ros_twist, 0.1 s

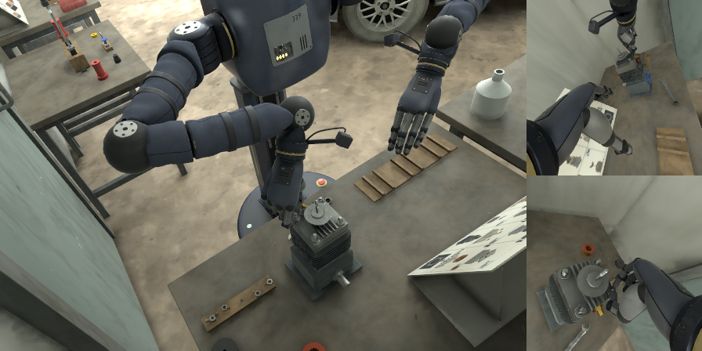R 453 -237 205, 0 0 -100, 57 -82 0, 2, tips 18 34 107, 18 58 109, 6 45 63, -10 43 57, -21 41 51. L 440 75 248, 3 -19 -98, -47 87 -18, 96, tips 15 14 122, 21 -109 123, 4 -109 124, -13 -109 121, -28 -107 100. Base. Camera 896 -456 894, -63 25 -74, 52 84 -16

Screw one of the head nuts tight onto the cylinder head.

right_twist: {linear: {x: 0.000, y: 0.000, z: 0.000}, angular: {x: 0.00, y: 0.00, z: 0.00}}
right_gripper: {position: 0.008}
right_thumb: {thumb_x: -0.001, thumb_y: -0.015, thumb_z: 0.004}
right_index: {index_x: -0.005, index_y: 0.023, index_z: -0.001}
right_middle: {middle_x: 0.000, middle_y: 0.000, middle_z: 0.000}
right_ring: {ring_x: 0.000, ring_y: 0.000, ring_z: 0.000}
right_little: {little_x: 0.000, little_y: 0.000, little_z: 0.000}
left_twist: {linear: {x: 0.000, y: 0.000, z: 0.000}, angular: {x: 0.00, y: 0.00, z: 0.00}}
left_gripper: {position: 0.096}
left_thumb: {thumb_x: 0.000, thumb_y: 0.000, thumb_z: 0.000}
left_index: {index_x: 0.000, index_y: 0.000, index_z: 0.000}
left_middle: {middle_x: 0.000, middle_y: 0.000, middle_z: 0.000}
left_ring: {ring_x: 0.000, ring_y: 0.000, ring_z: 0.000}
left_little: {little_x: 0.000, little_y: 0.000, little_z: 0.000}
cmd_vel: {linear: {x: 0.000, y: 0.000}, angular: {z: 0.00}}
